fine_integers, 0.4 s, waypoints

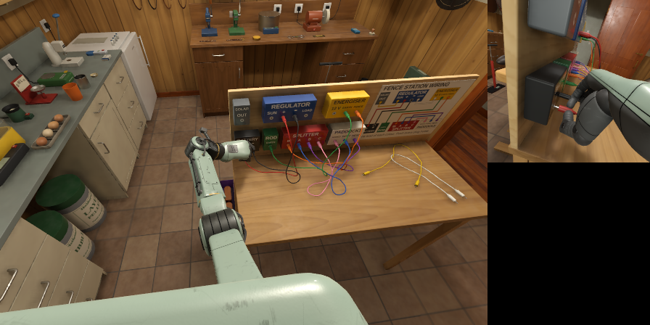R 122 748 103, 29 39 -87, 96 -6 29, 0, tips 23 41 128, 25 66 131, 8 54 77, -13 51 69. Base. Head 83 48. Camera 39 78 804, 8 66 -74, 99 -12 0
12182,74798,10332,-21018,-21004,-7620,0,2271,4114,12846,2456,6648,13121,804,5361,7688,-1339,5113,6853,0,0,0,14516,8385

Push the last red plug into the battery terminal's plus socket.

12180,75246,10408,-21020,-20995,-7622,0,2436,4974,12501,2655,5799,12678,804,5362,7601,-1340,5158,6782,-14,0,0,14513,8385
